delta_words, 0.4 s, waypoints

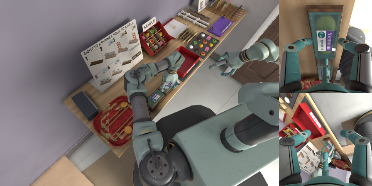R 492 669 613, -32 88 35, -30 25 -92, 89, tips 0 -53 147, 45 26 147, -46 26 146. L 218 829 580, 0 100 -1, 98 0 -19, 77, tips 0 47 147, 40 -23 147, -40 -23 147. Base. Camera 873, 4 85 53, 100 -5 0

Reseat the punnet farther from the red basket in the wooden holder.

R open 1t500500500i500500500m499500501 L down 1 tipaway 0 close 9t500498500i498501500m502501500 B500500500
